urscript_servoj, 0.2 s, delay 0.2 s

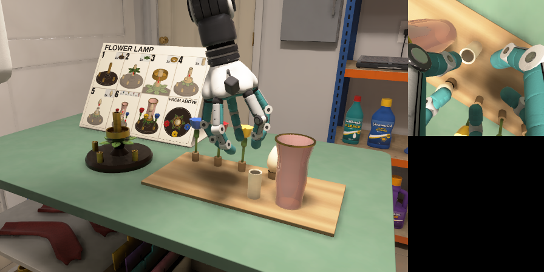R joints 13 45 105 -30 29 -45, 570 -176 123, 2 -25 -97, 52 83 -20, 62, tips 0 -39 147, 37 -12 146, 23 31 146, -23 31 146, -37 -12 146. Torso joints 830. Base. Camera -17 -339 338, 87 36 -33, 38 -92 1
servoj([0.2203, 0.7898, 1.8271, -0.5275, 0.5015, -0.7808])
rq_move(156)
set_thumb([0.000, -0.039, 0.147])
set_index([0.037, -0.012, 0.146])
set_middle([0.023, 0.031, 0.146])
set_ring([-0.023, 0.031, 0.146])
set_little([-0.037, -0.012, 0.146])
set_torso([0.830])
set_base([0.000, 0.000, 0.0000])

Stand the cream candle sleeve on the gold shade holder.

servoj([0.2396, 0.8408, 1.8054, -0.6002, 0.4780, -0.7229])
set_ring([-0.022, 0.031, 0.146])
set_base([0.000, 0.000, -0.0002])
